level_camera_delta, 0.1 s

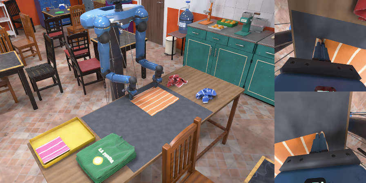R -98 1161 1610, -12 98 15, -64 -19 75, 2. L 154 1164 1823, -12 98 15, 64 19 -75, 2. Base. Camera 1981, -2 56 83, 100 3 0

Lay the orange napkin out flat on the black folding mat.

R499501501498500498498 L499501501498500498499 B500500500
